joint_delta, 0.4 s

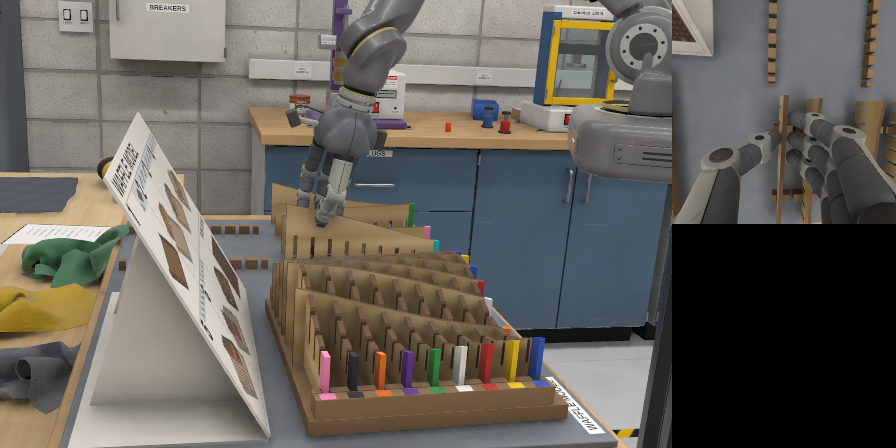R joints 19 38 41 123 -76 32 134, 552 126 103, 24 2 -97, 36 -93 8, 8, tips 0 -16 176, 30 13 179, 0 14 178, -30 14 178. Torso joints 864. Base. Camera 275 1353 428, 19 -94 -27, -98 -21 5

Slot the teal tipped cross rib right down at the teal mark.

R503497504500506503494492t500500500i500497500m500493500r500497500 B500500500
